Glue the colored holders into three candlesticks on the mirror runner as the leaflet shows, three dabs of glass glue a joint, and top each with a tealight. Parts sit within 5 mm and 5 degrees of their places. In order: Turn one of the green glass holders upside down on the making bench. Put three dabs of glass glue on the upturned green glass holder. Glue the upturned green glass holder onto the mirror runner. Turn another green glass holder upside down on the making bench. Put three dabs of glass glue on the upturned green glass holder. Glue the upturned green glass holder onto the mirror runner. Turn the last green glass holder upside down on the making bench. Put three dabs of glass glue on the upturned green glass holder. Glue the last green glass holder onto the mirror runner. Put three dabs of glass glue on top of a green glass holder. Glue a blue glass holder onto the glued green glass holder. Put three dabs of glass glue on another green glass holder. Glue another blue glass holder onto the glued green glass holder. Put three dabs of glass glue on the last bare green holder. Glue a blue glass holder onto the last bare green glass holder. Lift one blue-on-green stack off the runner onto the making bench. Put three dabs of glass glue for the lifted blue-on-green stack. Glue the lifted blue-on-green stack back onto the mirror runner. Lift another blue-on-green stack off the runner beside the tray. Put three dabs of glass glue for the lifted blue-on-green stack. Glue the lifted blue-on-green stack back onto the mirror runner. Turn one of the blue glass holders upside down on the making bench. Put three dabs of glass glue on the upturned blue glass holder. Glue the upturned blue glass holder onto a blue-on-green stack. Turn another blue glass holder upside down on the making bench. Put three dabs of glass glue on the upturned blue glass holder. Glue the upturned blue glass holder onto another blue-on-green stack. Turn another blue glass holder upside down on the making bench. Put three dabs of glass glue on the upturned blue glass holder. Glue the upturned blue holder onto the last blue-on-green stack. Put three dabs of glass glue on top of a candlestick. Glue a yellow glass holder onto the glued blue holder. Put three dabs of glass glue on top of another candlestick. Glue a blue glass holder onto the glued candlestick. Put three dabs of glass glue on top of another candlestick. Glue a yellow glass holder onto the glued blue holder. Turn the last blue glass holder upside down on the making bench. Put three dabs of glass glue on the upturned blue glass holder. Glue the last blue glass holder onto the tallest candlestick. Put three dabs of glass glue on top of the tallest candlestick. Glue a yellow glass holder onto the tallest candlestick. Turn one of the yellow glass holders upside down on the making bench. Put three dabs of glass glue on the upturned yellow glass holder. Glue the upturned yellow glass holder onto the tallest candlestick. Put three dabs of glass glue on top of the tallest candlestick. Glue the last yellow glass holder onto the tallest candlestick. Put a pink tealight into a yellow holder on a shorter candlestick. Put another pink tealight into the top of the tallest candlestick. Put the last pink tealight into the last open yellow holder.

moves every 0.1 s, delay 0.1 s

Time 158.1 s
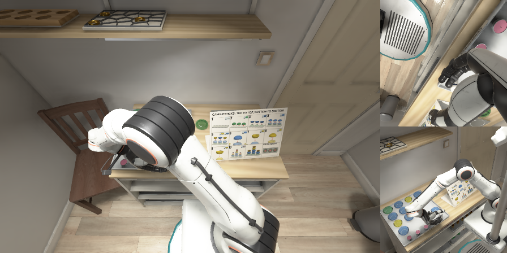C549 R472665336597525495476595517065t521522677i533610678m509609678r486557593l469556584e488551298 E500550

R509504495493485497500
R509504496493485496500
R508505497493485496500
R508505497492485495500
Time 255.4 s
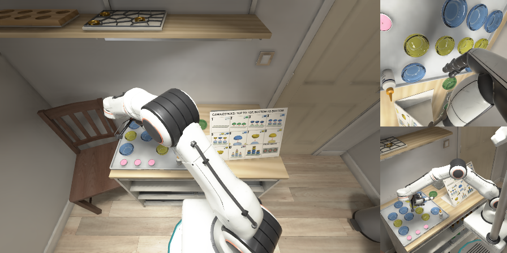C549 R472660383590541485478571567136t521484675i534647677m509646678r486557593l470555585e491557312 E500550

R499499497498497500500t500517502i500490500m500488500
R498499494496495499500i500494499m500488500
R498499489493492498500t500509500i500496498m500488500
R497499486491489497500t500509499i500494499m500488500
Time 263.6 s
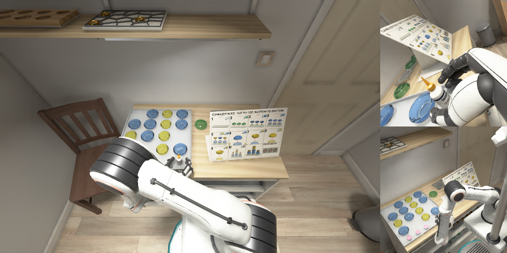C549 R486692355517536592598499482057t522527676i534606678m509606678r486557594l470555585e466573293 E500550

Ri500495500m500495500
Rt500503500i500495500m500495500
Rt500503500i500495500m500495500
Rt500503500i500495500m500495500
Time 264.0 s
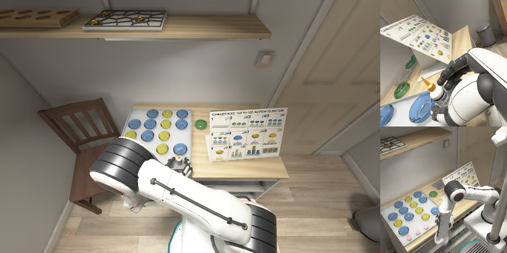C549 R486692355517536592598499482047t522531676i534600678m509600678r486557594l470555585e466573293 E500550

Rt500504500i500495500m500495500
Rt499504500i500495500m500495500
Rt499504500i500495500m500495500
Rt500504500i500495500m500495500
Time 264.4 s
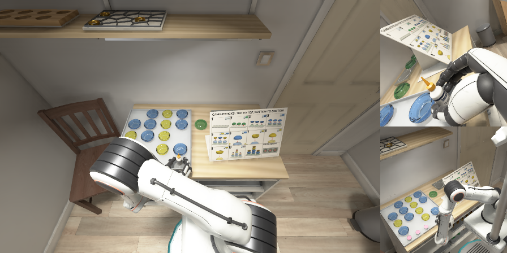C549 R486692355517536592598499482037t522535676i534593678m509593678r486557594l470555585e466573293 E500550

Rt500504500i500495500m500495500
Rt500504500i500495500m500495500
Rt500499500i500495500m500501500
Rt500504499i500499499m500499499r500500499l500500499
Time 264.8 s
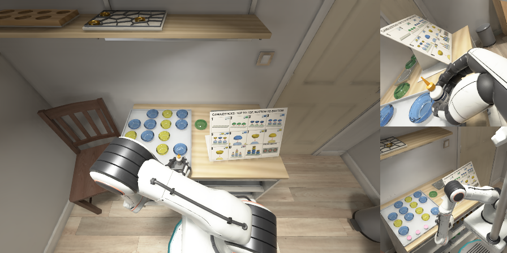C549 R486692355517536592598499482029t521538677i534588678m509588678r486557594l470555585e466573293 E500550

Rt501507499m500498499r500500496l500500496
Rm500497499l501500496
Ri499497500m500496499r500500496l501501496
Rt500505499r500500496l501501496
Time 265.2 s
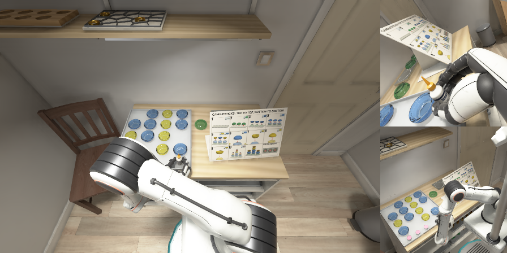C549 R486692355517536592598499482028t522539677i534588678m509589678r486557590l470556581e466573293 E500550

Ri499496499r500500496
Rt500506499r500501497l500501497
hold
R501497499m500497499r499502498
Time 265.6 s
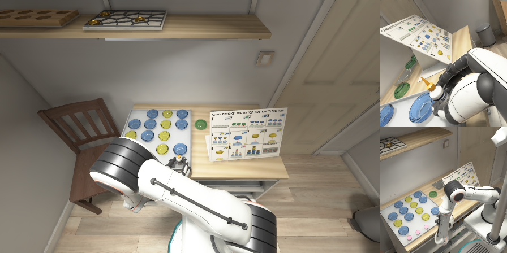C549 R486692355517536592598499482028t521538677i533587678m509588678r486557586l470557577e466573293 E500550

R501493499
R500487499
R500481498
R501477498501501501500
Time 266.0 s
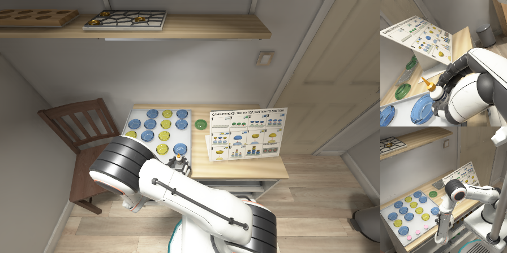C549 R486689355517536592598499483028t521538677i533587678m509588678r486559584l470557576e468571292 E500550

R501474500
R502476504502503504500
R503482508504506507500
R504488512506508509500
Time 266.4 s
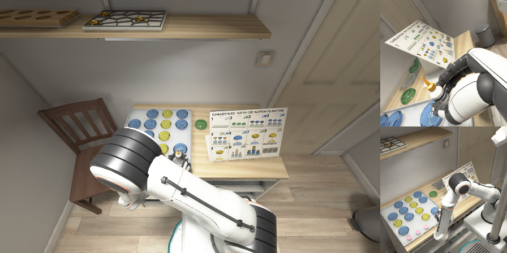C549 R486679355517536592598503481028t521538677i533587678m509588678r486559584l470557576e474562291 E500550

R504492516507509511500
R504494518507510513500
R505494519508510513500
R505494518508510512500
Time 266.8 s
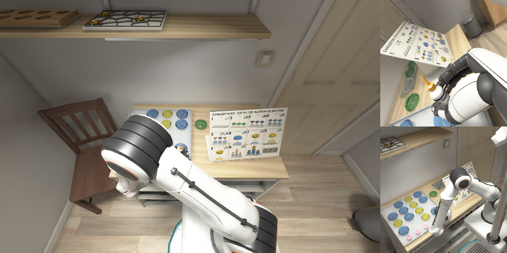C549 R488675362524531592593521469028t521538677i533587678m509588678r486559584l470557576e478558295 E500550

R505494518508510512500
R506494518508510512500
R507494519508510512500i500498500
R507494518508510512500
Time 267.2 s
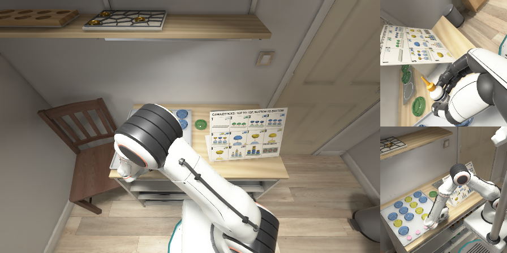C549 R490672370534524591581541459028t521538677i533587678m509588678r486559584l470557576e483556301 E500550

R506494518509510511500
R506495519509510511500
R506496519509510511500
R507495519510510511500
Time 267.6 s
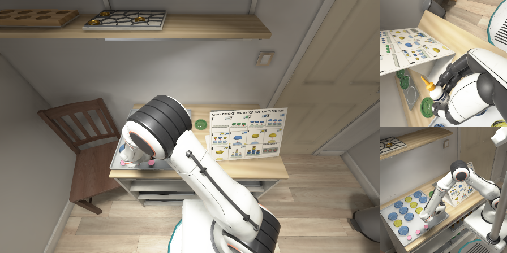C549 R493670378544519588566560454028t521539677i534587679m509588678r486559584l470557576e487555305 E500550

R507496519509510510500
R507496520510511510500
R507496520510510509500
R507496520510510509500
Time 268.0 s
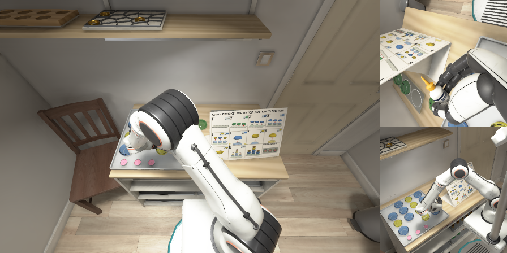C549 R497668387556514582547576455028t521539677i534587679m509588678r486559584l470557576e490556310 E500550

R508496519510510509500
R509496519511511509500
R510497518511511509500
R510498519511510508500
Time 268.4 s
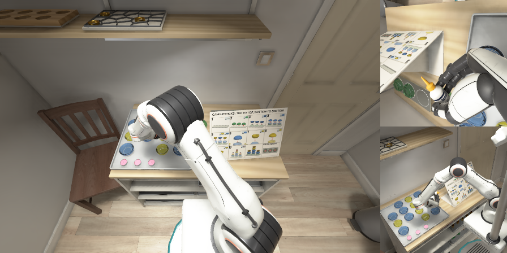C549 R501666396568509573529588462028t521539677i534587679m509588678r486559584l470557576e493557315 E500550

R510498520511510508500
R510499520511511508500
R510499520511510508500
R511500521511510507500
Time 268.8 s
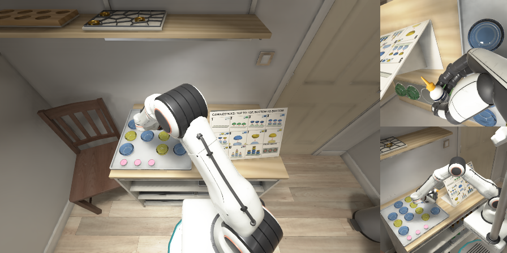C549 R505666404579507561512596474028t521539677i534587679m509588678r486559584l470557576e496559320 E500550

R512500520511510507500
R513501520512511507500
R514501521512511507500
R514501522512510507500
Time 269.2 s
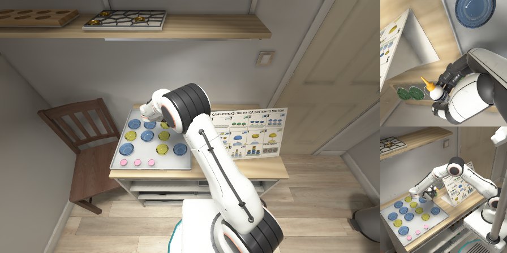C549 R511666413588506548498599490028t521539677i534587679m509588678r486559584l470557576e499563325 E500550

R514501522512510507500
R514502521512510507500
R516502522513510506500
R518502522513510506500
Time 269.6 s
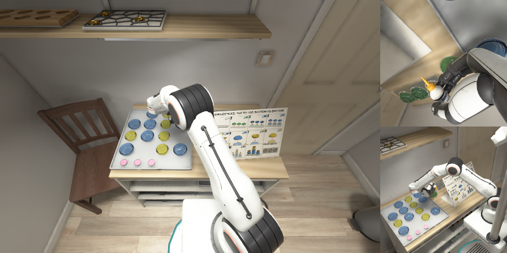C549 R517667422594508533488599509028t521539677i534587679m509588678r486559584l470557576e502567331 E500550

R519503521512509506500
R520503522513509506500
R520504522513509506500
R522505523514509506500
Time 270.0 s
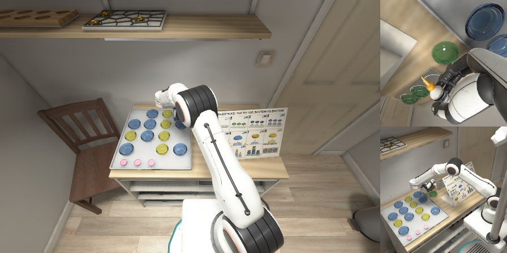C549 R525669431597511519483594530028t521539677i534587679m509588678r486559584l470557576e506571336 E500550

R525505524514509506500
R527504524514508506500
R528502523514507506500
R531502524514507506500
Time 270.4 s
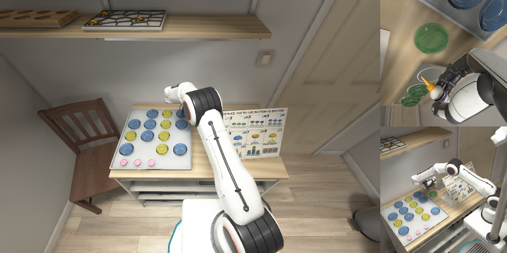C549 R535672441598517507482584552028t521539677i534587679m509588678r486559584l470557576e511576341 E500550

R534501526515507505500
R537501526516506505500
R540501525516505506500
R542499525515504506500
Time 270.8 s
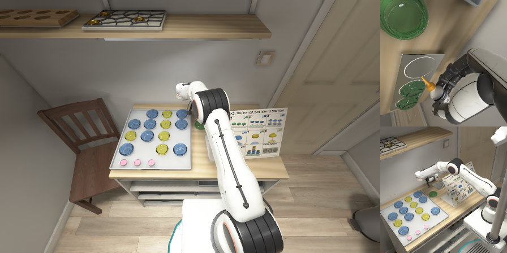C549 R550674452597524499483568571028t521539677i534587679m509588678r486559584l470557576e518580345 E500550

R542498524515503506500
R537501520513502505500
R530504515510500504500
R520509510507499502500
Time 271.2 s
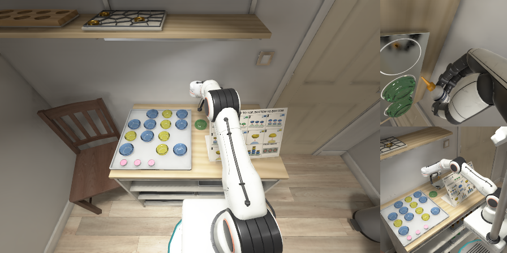C549 R567674462594533498484550585028t521539677i534587679m509588678r486559584l470557576e527582348 E500550

R510512504504499501500
R503514501
R500514500
R500510500
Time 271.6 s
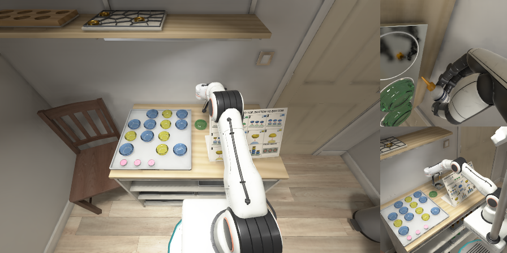C549 R572680465593536500483544588028t521539677i534587679m509588678r486559584l470557576e530585350 E500550

R500506499
R500503499
hold
hold
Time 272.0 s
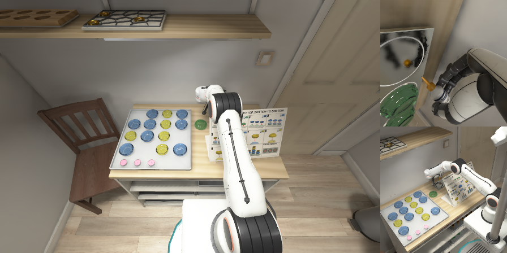C549 R572683466594535501482544588028t521539677i534587679m509588678r486559584l470557576e530587351 E500550

hold
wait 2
R500498498
hold
hold
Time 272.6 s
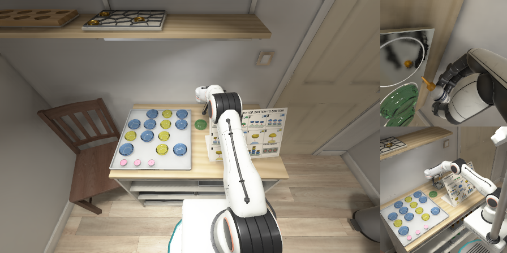C549 R572683465594535501482544588028t521539677i534587679m509588678r486559584l470557576e530587351 E500550

hold
R501501498
R501503498
R501505498
